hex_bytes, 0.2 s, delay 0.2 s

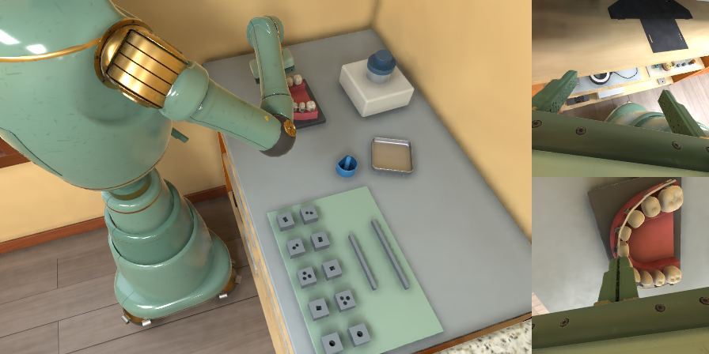R 29 824 854, 16 98 6, 94 -17 28, 1. L -253 983 859, 73 65 -19, -16 -11 -98, 110. Base. Camera 1787, 0 83 56, 100 1 0

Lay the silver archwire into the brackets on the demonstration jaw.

800800800800800800FFF800800800800800800000800800800
